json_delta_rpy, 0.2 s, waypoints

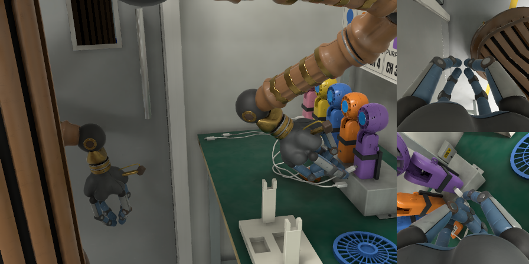R 616 -199 892, 63 -46 -62, -50 37 -78, 0, tips 0 35 115, 14 0 180, -1 -6 143, -7 -1 178. L 205 281 670, 16 0 -99, 34 -94 6, 16, tips 0 18 179, 18 0 178, 0 -18 179, -17 0 178. Base. Camera -193 -755 1386, 52 76 -38, 81 -58 -4

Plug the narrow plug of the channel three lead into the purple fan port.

{"right": {"position": {"x": -2.1, "y": -2.6, "z": 5.6}, "rotation": {"roll": 2.2, "pitch": 3.2, "yaw": 2.8}, "thumb": {"thumb_x": 0.0, "thumb_y": -0.8, "thumb_z": 4.3}, "index": {"index_x": -3.3, "index_y": -2.3, "index_z": -1.2}, "middle": {"middle_x": 0.0, "middle_y": -3.6, "middle_z": -3.0}, "ring": {"ring_x": 4.9, "ring_y": -1.9, "ring_z": -2.9}}, "left": {"position": {"x": -0.2, "y": -0.3, "z": 0.2}, "rotation": {"roll": 0.1, "pitch": 0.0, "yaw": 0.0}, "thumb": {"thumb_x": 0.0, "thumb_y": -0.1, "thumb_z": -0.1}, "index": {"index_x": 0.3, "index_y": 0.0, "index_z": 0.2}, "middle": {"middle_x": 0.0, "middle_y": 0.2, "middle_z": -0.3}, "ring": {"ring_x": -0.3, "ring_y": 0.0, "ring_z": 0.1}}, "base": {"forward": 0.0, "left": -0.1, "turn_left": 0.0}}
